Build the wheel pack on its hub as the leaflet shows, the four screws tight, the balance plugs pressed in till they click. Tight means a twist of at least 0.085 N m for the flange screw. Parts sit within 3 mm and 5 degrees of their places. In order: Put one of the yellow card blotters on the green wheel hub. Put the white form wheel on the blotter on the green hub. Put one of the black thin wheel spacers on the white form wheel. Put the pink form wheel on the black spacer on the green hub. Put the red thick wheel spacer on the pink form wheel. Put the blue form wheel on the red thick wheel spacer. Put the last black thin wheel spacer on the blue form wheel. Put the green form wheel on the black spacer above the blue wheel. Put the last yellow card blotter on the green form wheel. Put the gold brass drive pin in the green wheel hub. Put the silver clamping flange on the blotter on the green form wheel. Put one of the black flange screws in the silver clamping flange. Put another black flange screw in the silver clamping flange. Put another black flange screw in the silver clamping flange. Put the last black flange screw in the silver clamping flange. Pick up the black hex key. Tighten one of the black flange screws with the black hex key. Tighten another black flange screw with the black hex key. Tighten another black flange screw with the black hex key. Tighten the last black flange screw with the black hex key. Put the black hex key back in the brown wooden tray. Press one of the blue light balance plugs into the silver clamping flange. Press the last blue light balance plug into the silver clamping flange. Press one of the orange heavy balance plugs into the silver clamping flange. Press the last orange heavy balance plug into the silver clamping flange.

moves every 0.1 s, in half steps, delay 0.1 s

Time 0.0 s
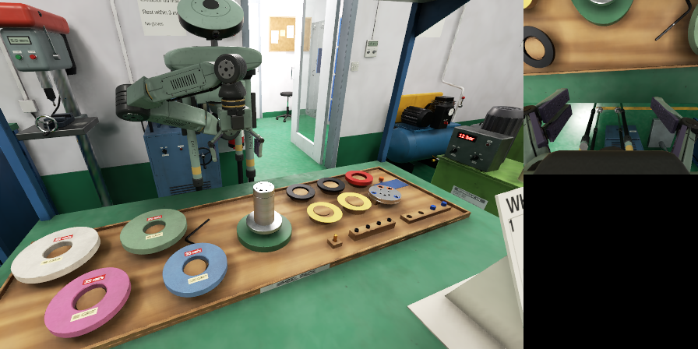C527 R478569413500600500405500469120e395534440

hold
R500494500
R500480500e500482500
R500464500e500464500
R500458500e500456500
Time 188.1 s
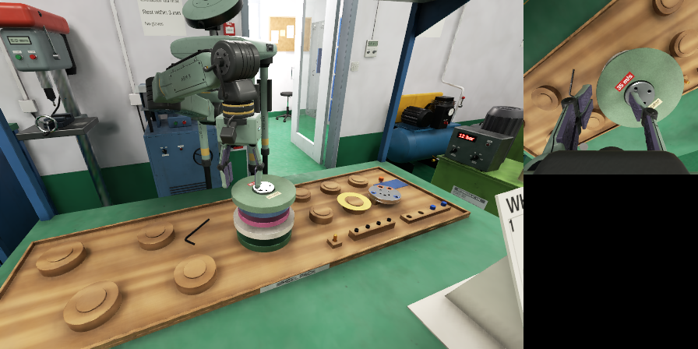C527 R485564369500600500598500480060e424527432

R500494500
R500490500
R500490500
R499490498e505488503
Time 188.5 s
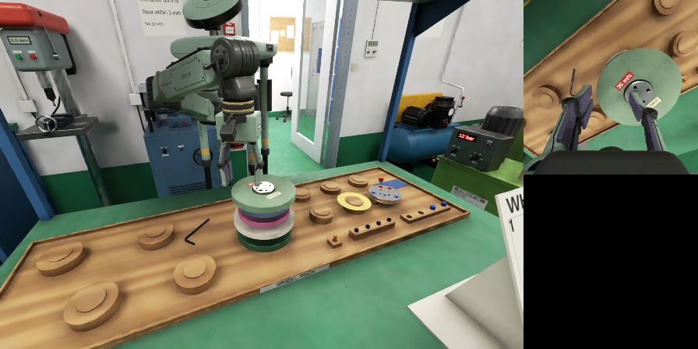C527 R485563369500600499598500480060e424526432

R499490498
R500492500
hold
hold
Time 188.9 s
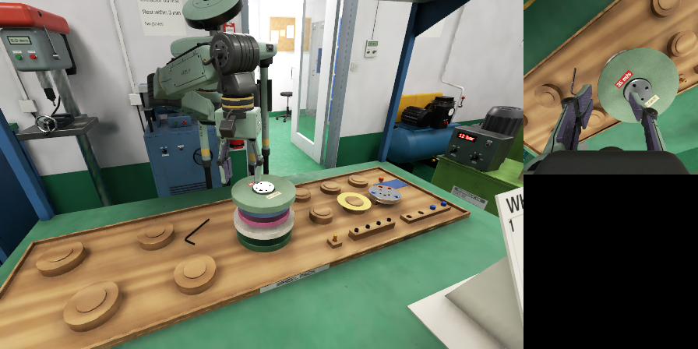C527 R485561369500600499598500480060e425525433

hold
B502502504
B507508515
B515517532
B522527548
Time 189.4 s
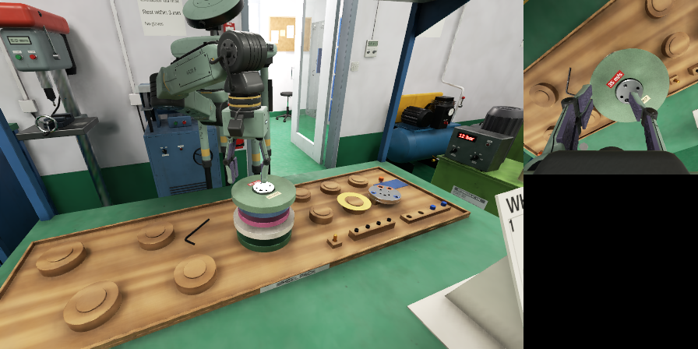C527 R492561368501600499598499482060e428525431

B527533559
B530537564
B531538567
B528534561
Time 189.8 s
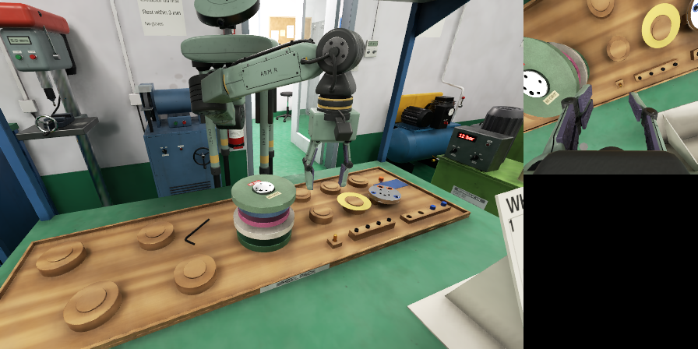C527 R538561362500600500600500500060e461525414

B523529553
B518522541
B512514526
hold
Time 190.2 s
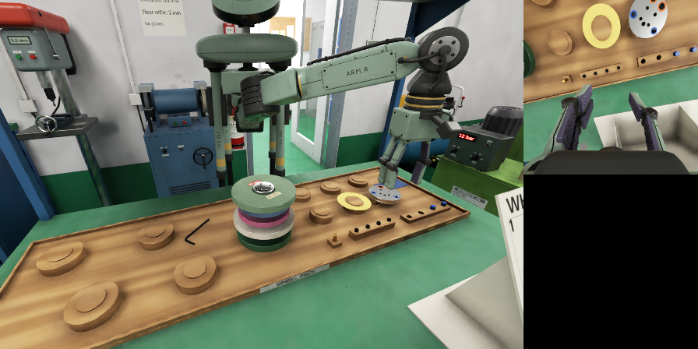C527 R577561363500600500599500515060e496525403

hold
hold
R501500502500500500500
hold
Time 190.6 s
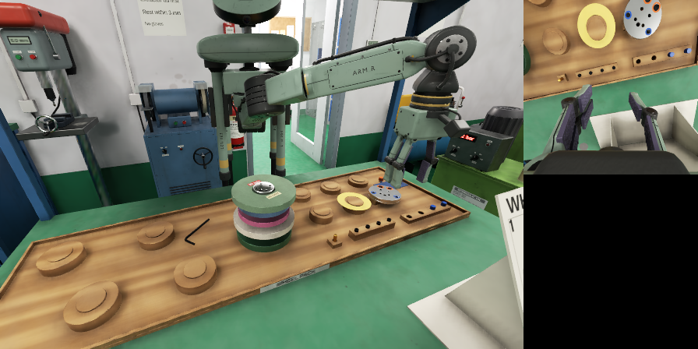C527 R577561363500600499599500515060e499525402

hold
hold
hold
R498506507500508500540
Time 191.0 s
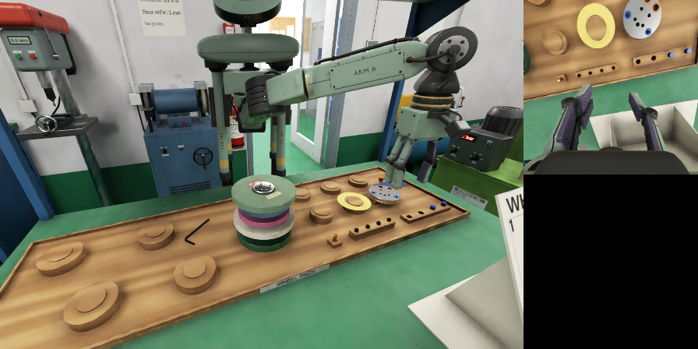C527 R578561363500600499599500515060e499525402

R493512517500518500540
R485522529500536497540
R481532540500550497540e451500495
R477540549500562497500e445498497
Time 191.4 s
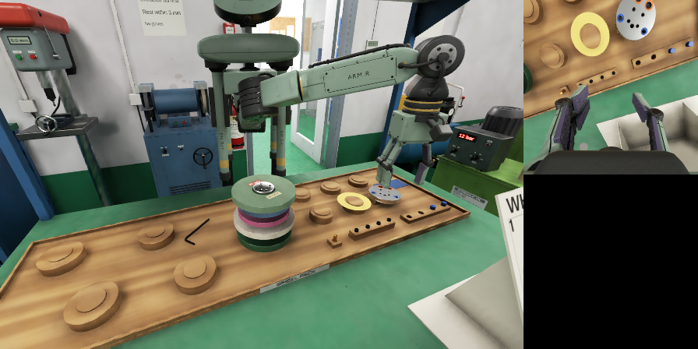C527 R576565368501600499600499496075e495525401

R475546556500570497500e443498499
R473548558500574497500e446496502
R472550559502574499500e451510498
R472550559500574497500e454522495
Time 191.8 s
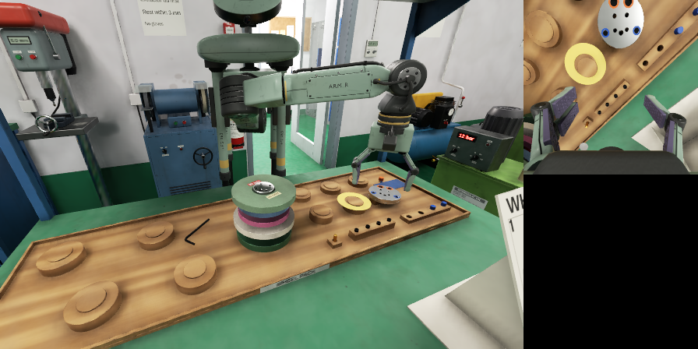C527 R570575380502600497585497447104e483524401

R473546555500572497500e459514498
R478542551500568497500e470504502
R482536547502560499500e478522496
R486526533500542500500e486526493
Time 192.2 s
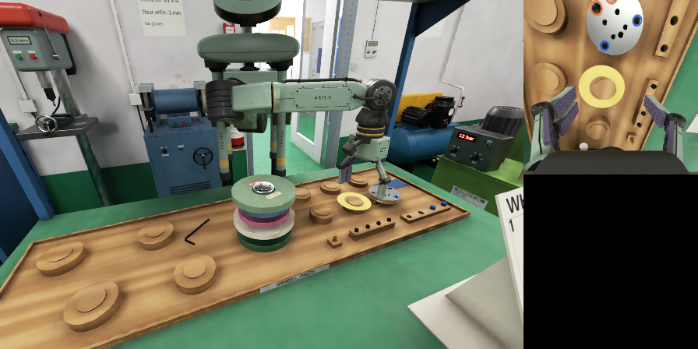C527 R565584392502600495548495412104e474527401

R489516520500526500500
R495506510500512500500
hold
hold
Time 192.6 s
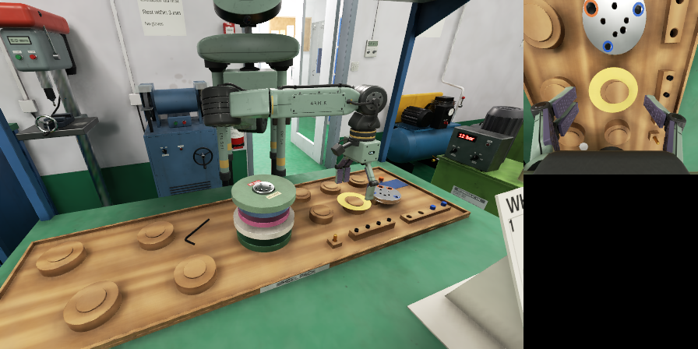C527 R563587396502600495531494405104e472530401

hold
R498508501502504499481
R498518501502508499500
R499526498501506502500
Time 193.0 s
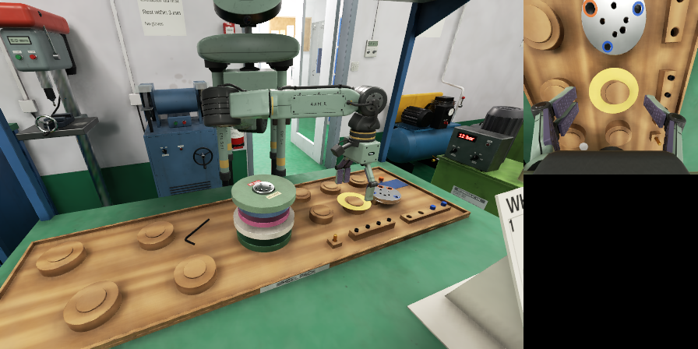C527 R563588396502600495530495405102e472530400

R500528500501504502500
R500520500500502500500
R500512500
hold
